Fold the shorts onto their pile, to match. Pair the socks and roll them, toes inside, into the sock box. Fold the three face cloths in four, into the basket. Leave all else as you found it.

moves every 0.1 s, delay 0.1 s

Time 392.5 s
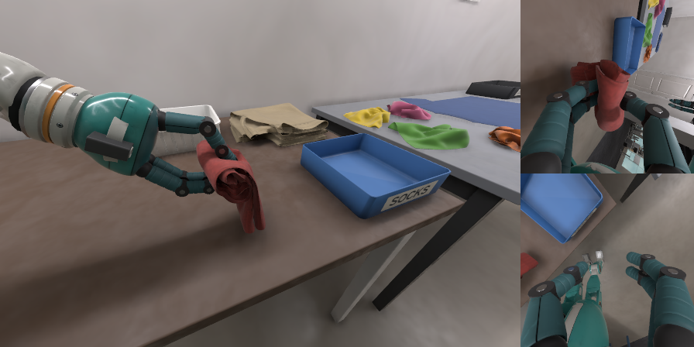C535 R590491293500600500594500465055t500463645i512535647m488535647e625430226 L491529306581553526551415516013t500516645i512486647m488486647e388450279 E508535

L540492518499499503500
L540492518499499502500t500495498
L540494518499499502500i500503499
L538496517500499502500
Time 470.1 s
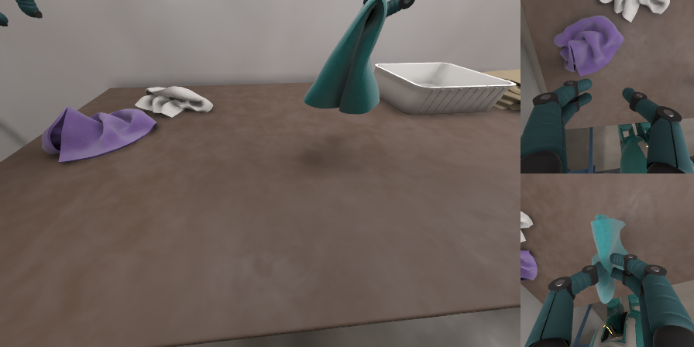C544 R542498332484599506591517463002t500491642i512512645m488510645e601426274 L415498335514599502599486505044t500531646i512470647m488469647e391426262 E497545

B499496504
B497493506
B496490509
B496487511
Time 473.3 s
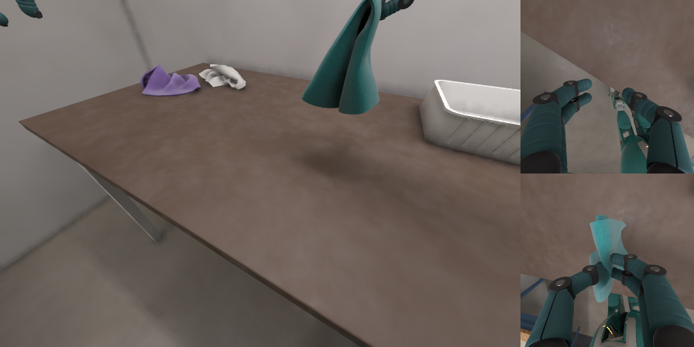C544 R542498332484599506591517463001t500492642i512512646m488509645e601426274 L415498335514599502599486505044t500531646i512470647m488469647e391426262 E497545

B493476521
B493478519
B494481517
B495484515
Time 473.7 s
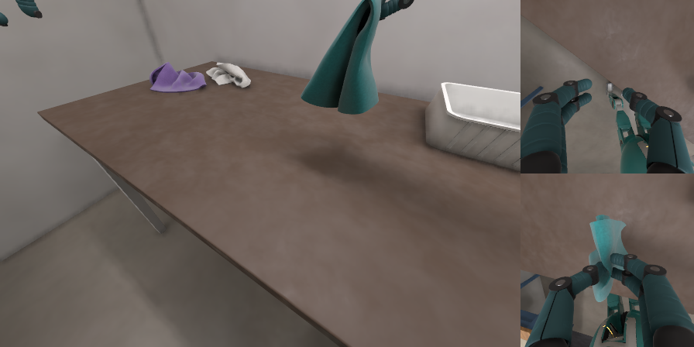C544 R542498332484599506591517463001t500492642i512512646m488509645e601426274 L415498335514599502599486505044t500531646i512470647m488469647e391426262 E497545

B496486512
B496489510
B497492507
B498494505
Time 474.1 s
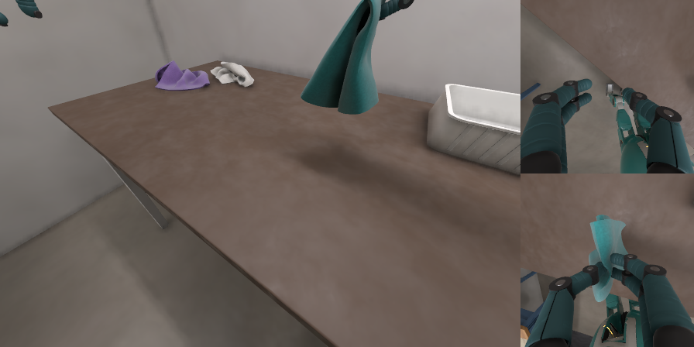C544 R542498332484599506591517463001t500492642i512512646m488509645e601426274 L415498335514599502599486505044t500531646i512470647m488469647e391426262 E497545

hold
hold
hold
hold
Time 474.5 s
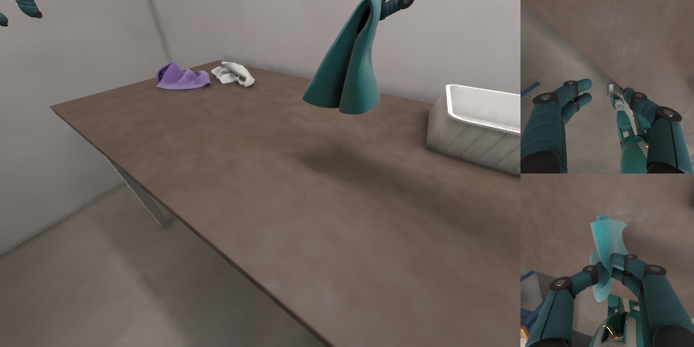C544 R542498332484599506591517463001t500492642i512512646m488509645e601426274 L415498335514599502599486505044t500531646i512470647m488469647e391426262 E497545

hold
hold
hold
hold
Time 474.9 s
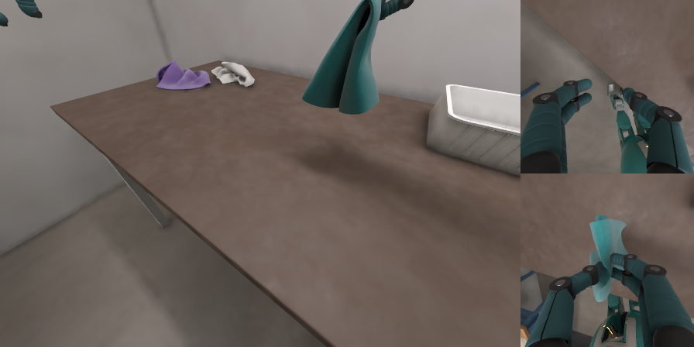C544 R542498332484599506591517463001t500492642i512512646m488509645e601426274 L415498335514599502599486505044t500531646i512470647m488469647e391426262 E497545

hold
E490494
E465478
E431456
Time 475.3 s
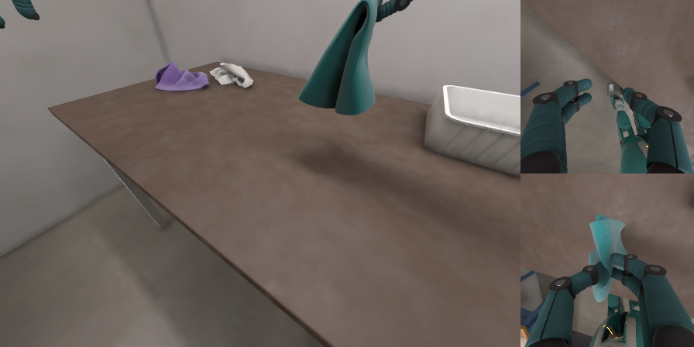C543 R537498333484599506593517467001t500492642i512512646m488509645e599426278 L410498330514599502599486509044t500531646i512470647m488469647e390427257 E494543

E401436
E385426
E389429
E411443
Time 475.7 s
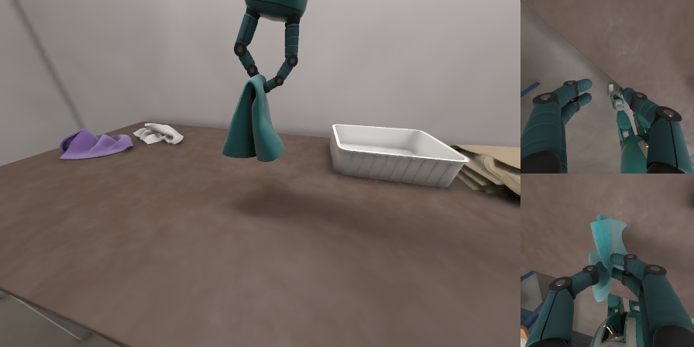C527 R489505336483599498598517510001t500492642i512512646m488509645e568432313 L376505279512599508585486551044t500531646i512470647m488469647e389433203 E469527

E445465
hold
hold
hold
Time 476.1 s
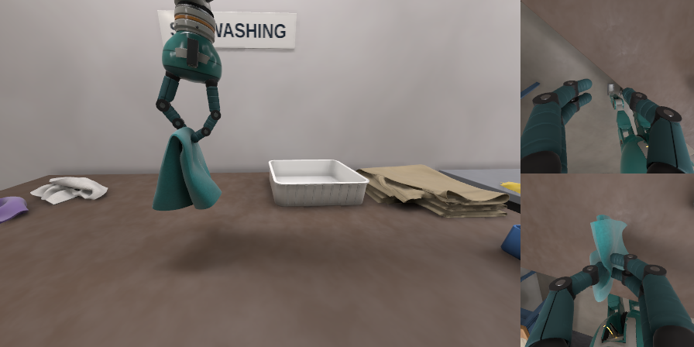C520 R468507331484599495594517528001t500492642i512512646m488509645e551435324 L368507253510599510574486566044t500531646i512470647m488469647e396436182 E458520

hold
hold
hold
hold
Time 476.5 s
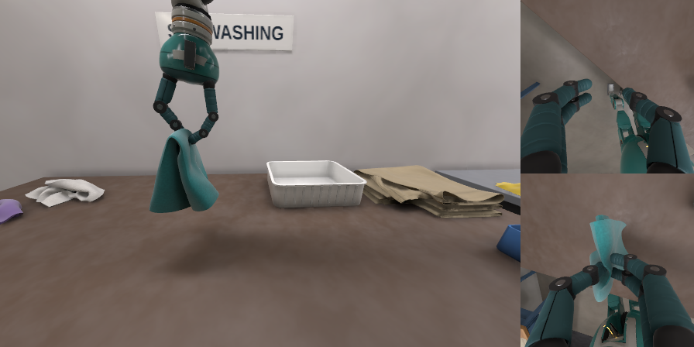C520 R468507331484599495594517529001t500492642i512512646m488509645e551435324 L368507253510599510573486566044t500531646i512470647m488469647e396436181 E458520

hold
hold
hold
hold
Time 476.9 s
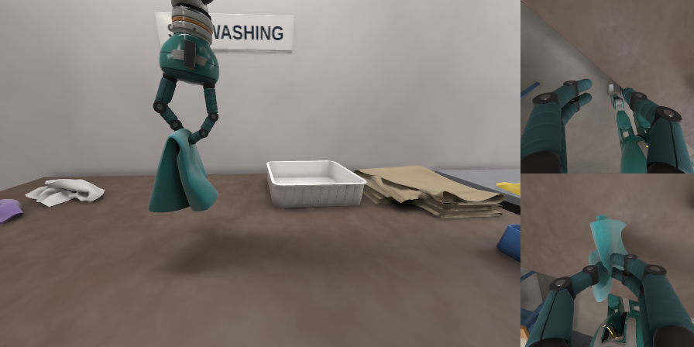C520 R468507331484599495594517529001t500492642i512512646m488509645e551435324 L368507253510599510573486566044t500531646i512470647m488469647e396436181 E458520

hold
hold
hold
hold
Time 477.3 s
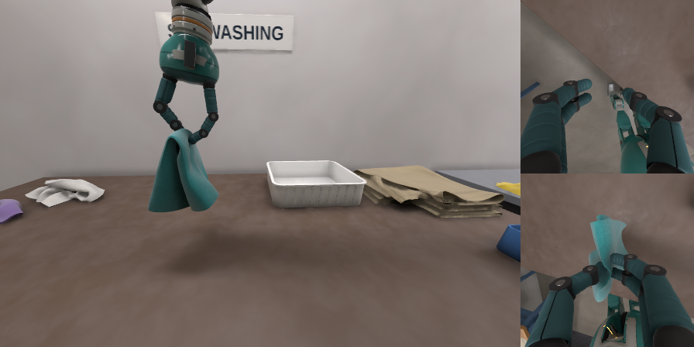C520 R468507331484599495594517529001t500492642i512512646m488509645e551435324 L368507253510599510573486566044t500531646i512470647m488469647e396436181 E458520

hold
hold
R506502513499501503500
R511504526499503506500
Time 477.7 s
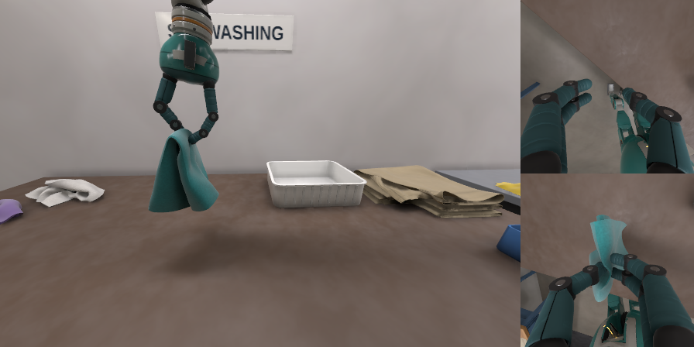C519 R469508333482598495594519528001t500492642i512512646m488509645e552436324 L368507253510599510573486566044t500531646i512470647m488469647e396436181 E458520

R514505532499504508500
R514504531499504508500
R514504531499504508500
R514504531499504508500
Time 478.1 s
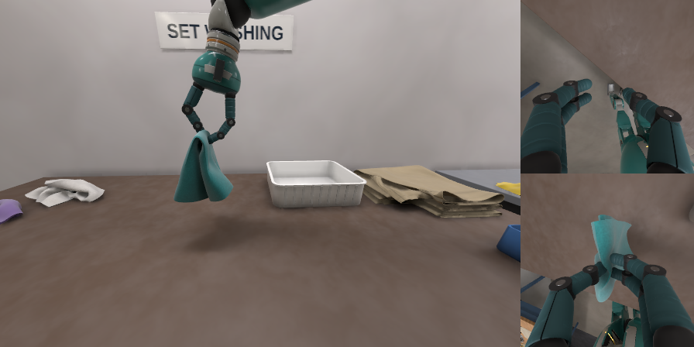C520 R475510346471595494593530522001t500492642i512511646m488509645e562441326 L368507253510599510573486566044t500531646i512470647m488469647e396436181 E458520

R513505531499504508500
R513505531499504508500
R514505531499504508500
R514504531499504508500
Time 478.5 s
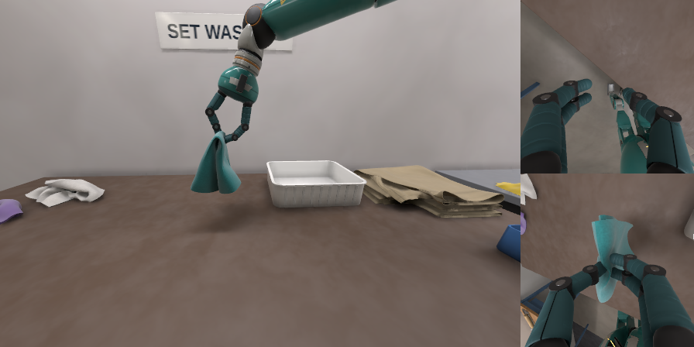C520 R481512360459591495590541516001t500492643i512511646m488509645e569446327 L368507253510599510573486566044t500531646i512470647m488469647e396436181 E458520

R514505531499504508500e509509501
R514505531499504508500
R513504531499504508500
R513506530498504508500
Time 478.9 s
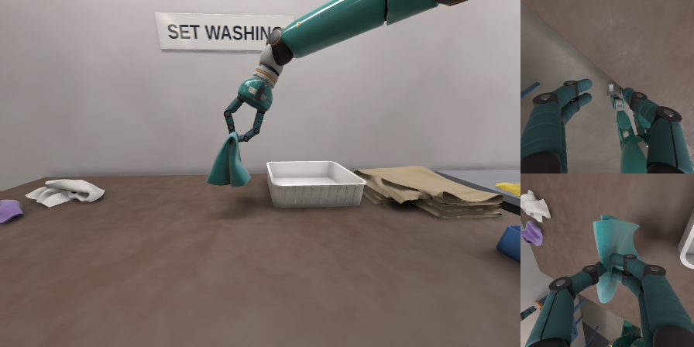C519 R486514373449586496585551510001t500492643i512511646m488509645e573451328 L368508253510599510573486566044t500531646i512470647m488469647e396436181 E458520

R513505531499504508500
R514505531499504508500
R514505530499504508500
R512505528499504507500
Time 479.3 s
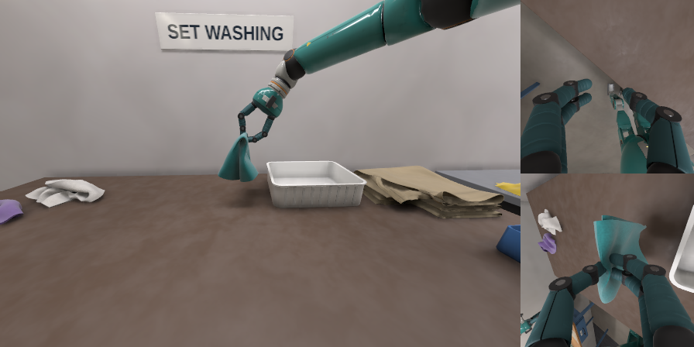C520 R492516386439579497579561505001t500492643i512511645m488509645e573458329 L368508253510599510573486566044t500531646i512470647m488469647e396436181 E458520

R508503518
R503501506500501502500
hold
hold
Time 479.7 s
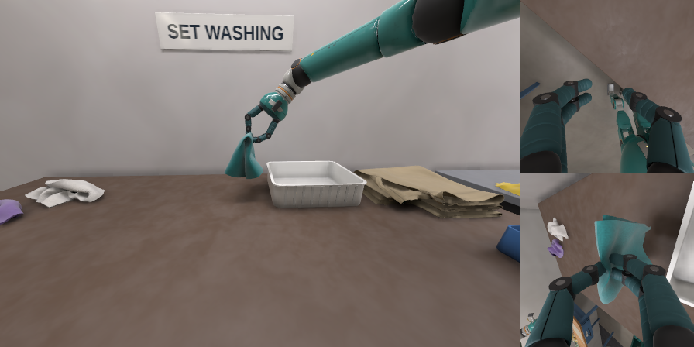C520 R494517391435576498576565503001t500492643i512511645m488509645e572461329 L368508253510599510573486566044t500531646i512470647m488469647e396436181 E458520

hold
hold
hold
hold
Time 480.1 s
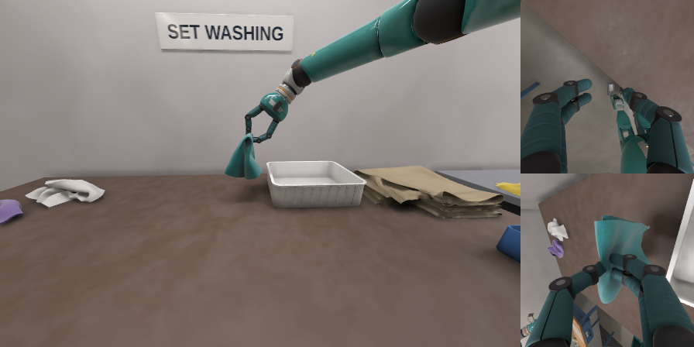C520 R494517391435576498576565503001t500492643i512511645m488509645e572461329 L368508253510599510573486566044t500531646i512470647m488469647e396436181 E458520

hold
hold
hold
hold
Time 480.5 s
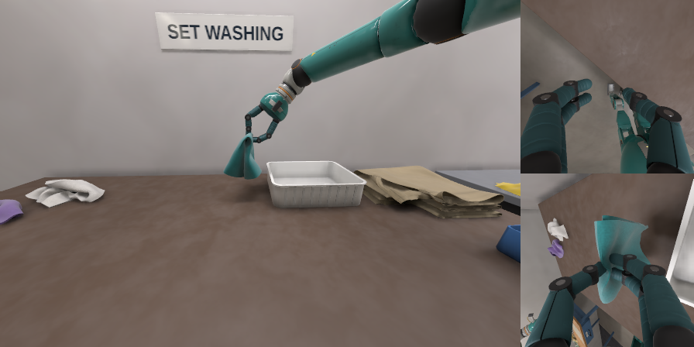C520 R494517391435576498576565503001t500492643i512511645m488509645e572461329 L368508253510599510573486566044t500531646i512470647m488469647e396436181 E458520

hold
hold
hold
hold
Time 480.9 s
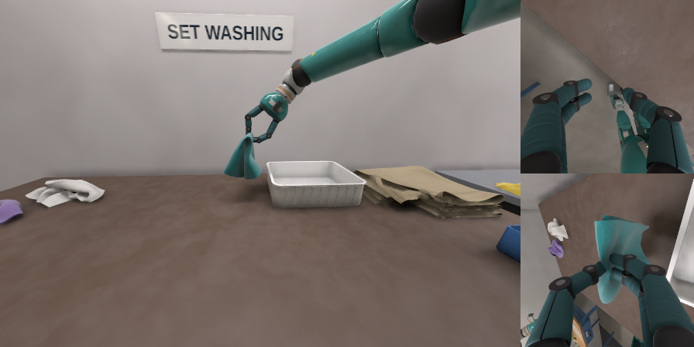C520 R494517391435576498576565503001t500492643i512511645m488509645e572461329 L368508253510599510573486566044t500531646i512470647m488469647e396436181 E458520

R505506500
R510512501
R517516501
R520517501
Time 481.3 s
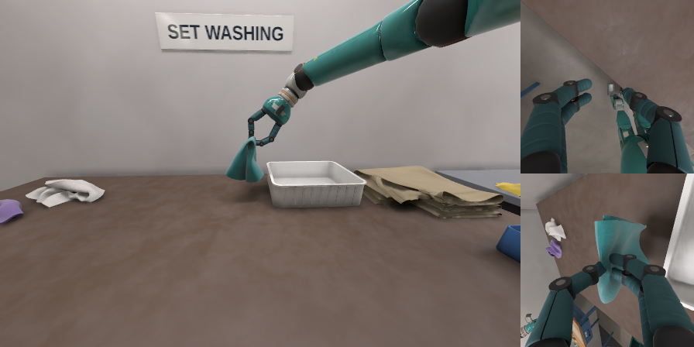C520 R498521391436576498576564503001t500492643i512511645m488509645e575463329 L368508253510599510573486566044t500531646i512470647m488469647e396436181 E458520

R522514501
R522510501
R524507501
R524506501
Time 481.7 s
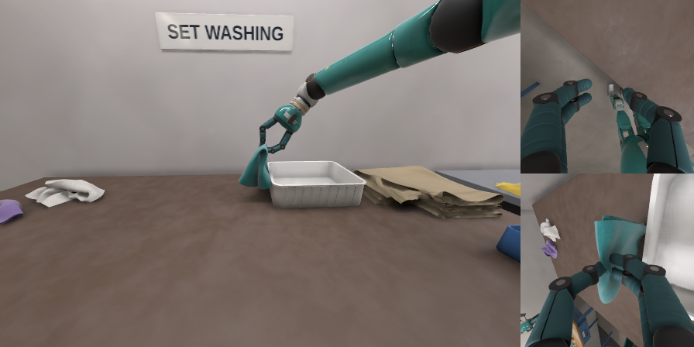C520 R508526391435576498576565503001t500492643i512511645m488509645e580464328 L368508253510599510573486566044t500531646i512470647m488469647e396436181 E458520

R523506501
R522506501
R522508501
R521510501
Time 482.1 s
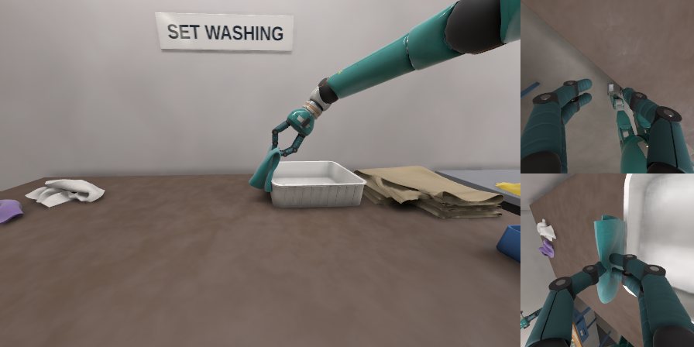C520 R518529392435576498576565503001t500492643i512511645m488509645e585465326 L368508253510599510573486566044t500531646i512470647m488469647e396436181 E458520

R519511500e506501499
R519511500
R518511501
R518512501
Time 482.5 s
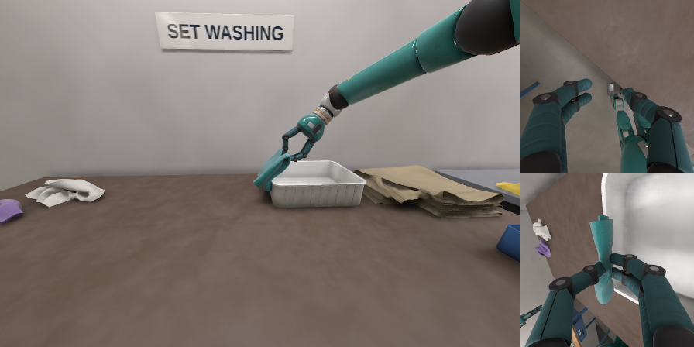C520 R526534392435576498576565503001t500492643i512511646m488509645e588466326 L368508253510599510573486566044t500531646i512470647m488469647e396436181 E458520

R517514501
R517514501
R516515501
R516516501
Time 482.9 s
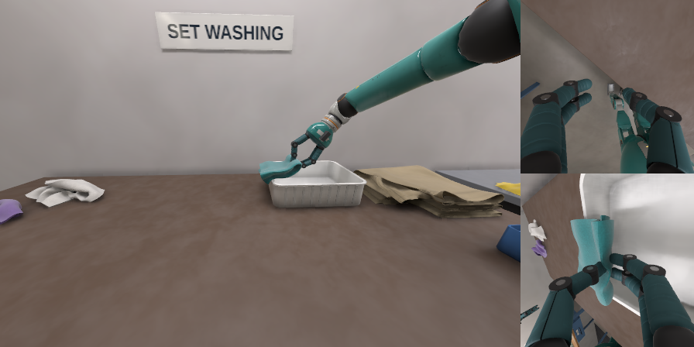C520 R533540392435576498576565503001t500492643i512511646m488509645e590470325 L368507253510599510573486566044t500531646i512470647m488469647e396436181 E458520

R516517501
R516518500
R515518500500500499500
R514516501
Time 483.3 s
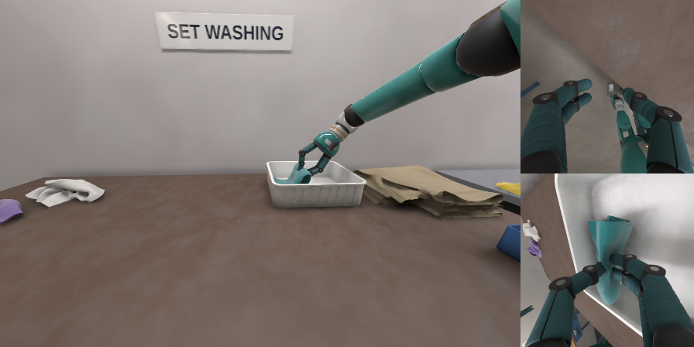C520 R540547392436577498576564503001t500492643i512511646m488509645e590475325 L368507253510599510573486566044t500531646i512470647m488469647e396436181 E458520

R514515501
R514515500
R513514500
R513514501
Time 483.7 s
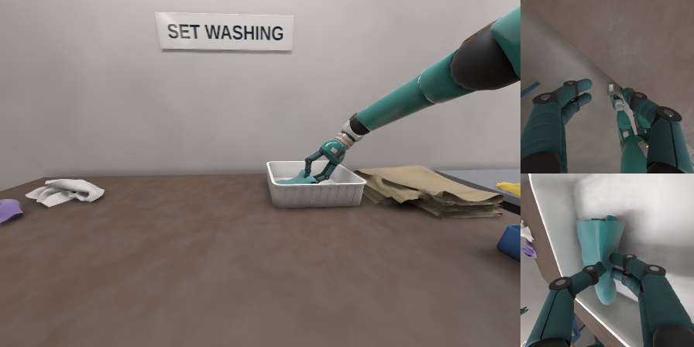C520 R546554392436577498577564503001t500492643i512511646m488509645e589480325 L368507253510599510573486566044t500531646i512470647m488469647e396436181 E458520

R512514501
R510511501
R508508500
R505505500
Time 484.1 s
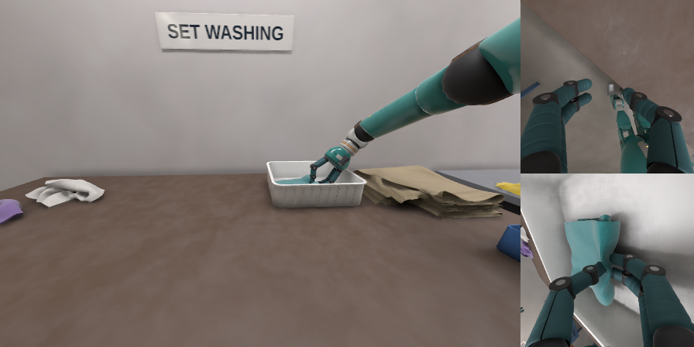C520 R551558393436577498577564503001t500492643i512511646m488509645e588485325 L368508253510599510573486566044t500531646i512470647m488469647e396436181 E458520

R503503500
hold
hold
hold
R501500500500500495500t500515493i500486494m500487494
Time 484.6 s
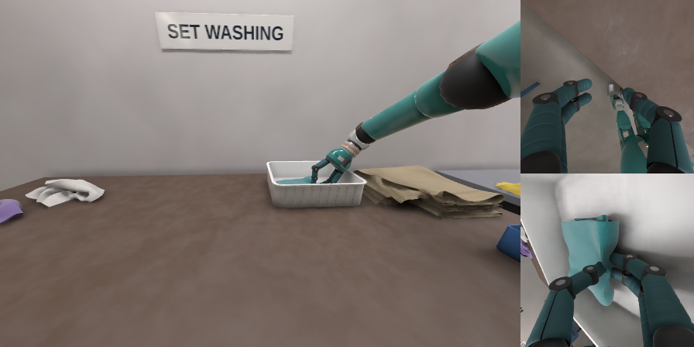C520 R551559393436577498577564503001t500492643i512511646m488509645e587486325 L368507253510599510573486566044t500531646i512470647m488469647e396436181 E458520

R502500500500500489500t500514493
R502499500500500486500t500509496i500490496m500491497
R503500500501500486500t500499501i500498499m500500499
R502501500501500486500t500492503i500504501m500506501
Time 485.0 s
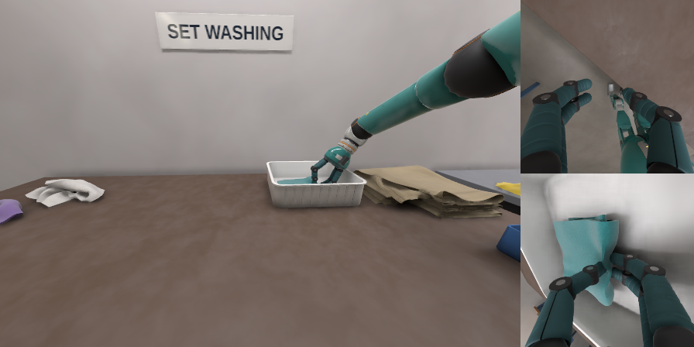C519 R552559393449586498586552503002t500492643i512512646m488510646e588478325 L368507253510599510573486566044t500531646i512470647m488469647e396436181 E458520

R502501500500500486500t500490503i500505500m500507501
R502501500500500487500t500488502i500507500m500509501
R502500500501500486500t500491501i500504500m500505501
R501499500501500485500t500492500i500503500m500503500
